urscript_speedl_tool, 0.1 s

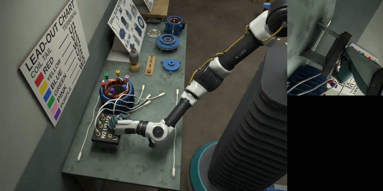R -135 795 544, -56 13 81, -82 -6 -56, 0, tips 14 36 106, 19 55 109, 7 45 63, -10 43 56, -22 42 51. Base. Camera 911, 0 77 64, 100 0 0

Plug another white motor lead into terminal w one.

speedl(in_tool([0.000, 0.000, 0.000, 0.00, 0.00, 0.00]), a=5)
rq_move(255)
set_thumb([0.000, 0.000, 0.000])
set_index([0.000, 0.000, 0.000])
set_middle([0.000, 0.000, 0.000])
set_ring([0.000, 0.000, 0.000])
set_little([0.000, 0.000, 0.000])
set_base([0.000, 0.000, 0.00])
